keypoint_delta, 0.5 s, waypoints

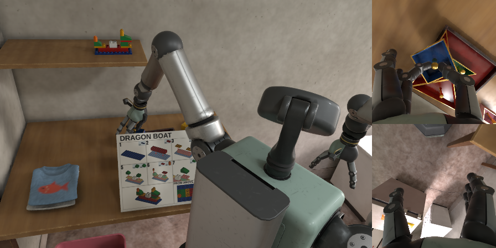R 614 713 814, 0 100 0, -66 0 75, 126, tips 0 -75 145, 23 74 147, 0 74 147, -23 74 147. L -179 808 1145, -19 97 15, 66 2 75, 10, tips 0 17 144, 23 -80 145, 0 -12 146, -23 -77 145. Base. Camera 929, 5 55 83, 100 -8 0

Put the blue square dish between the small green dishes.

R500500500i500500500m500500500r500500500 L643515524507499496514500519t500490497i500500500m500514494r500500500 B500500500
